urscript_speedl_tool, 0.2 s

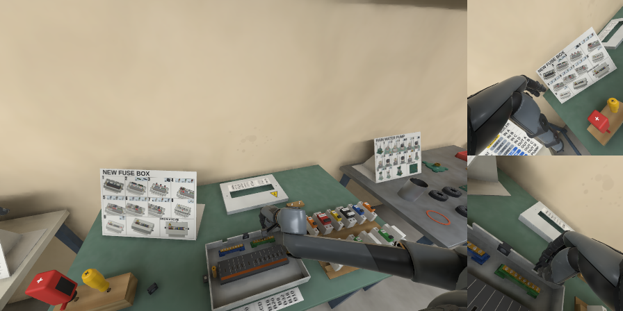R 137 619 377, 0 100 0, -25 0 97, 8, tips 16 36 123, 25 59 125, 6 60 124, -13 42 57. L -545 305 165, 0 100 0, -1 0 -100, 96, tips 17 13 122, 29 -106 123, 6 -107 125, -18 -107 121. Base. Head -14 34. Camera 1528, 0 56 83, 100 0 0

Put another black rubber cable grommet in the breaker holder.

speedl(in_tool([0.000, 0.001, 0.011, 0.00, 0.00, 0.00]), a=5) # right
rq_move(255) # right
set_thumb([0.000, 0.000, 0.000]) # right
set_index([0.000, 0.000, 0.000]) # right
set_middle([0.000, 0.000, 0.000]) # right
set_ring([0.000, 0.000, 0.000]) # right
speedl(in_tool([0.000, 0.000, 0.000, 0.00, 0.00, 0.00]), a=5) # left
rq_move(0) # left
set_thumb([0.000, 0.000, 0.000]) # left
set_index([0.000, 0.000, 0.000]) # left
set_middle([0.000, 0.000, 0.000]) # left
set_ring([0.000, 0.000, 0.000]) # left
set_base([0.000, 0.000, 0.00])
set_head([0.00, 0.00])
